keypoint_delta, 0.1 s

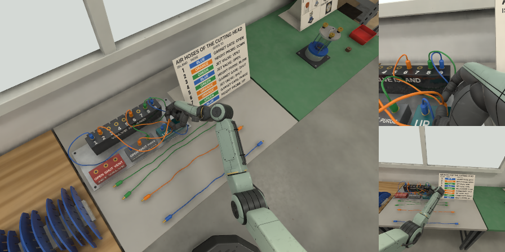R -25 882 482, -57 77 -28, -47 -3 88, 1, tips 23 42 129, 24 69 132, 8 54 76, -14 52 67. Base. Camera 948, 7 88 47, 100 -7 0

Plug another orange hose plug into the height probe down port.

R501496500498500505503500498t501505497i502493496m500500498r500501498 B500500500
